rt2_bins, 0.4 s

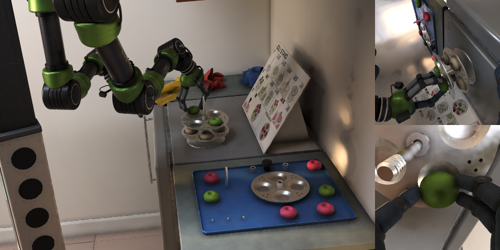R 522 170 966, 0 0 -100, -100 -1 0, 38, tips 0 -28 146, 12 27 146, -12 27 147. L 345 299 985, 18 -92 -35, 30 39 -87, 126, tips 0 75 145, 12 -74 147, -12 -74 147. Base. Camera -230 -1378 1704, 38 82 -42, 89 -45 -7

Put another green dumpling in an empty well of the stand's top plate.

0 127 127 123 128 128 128 208 128 128 128 128 128 128 128 128 128 128 128 128 128 128 128 0 128 128 128 128 128 128 128 128 128 128 128 128
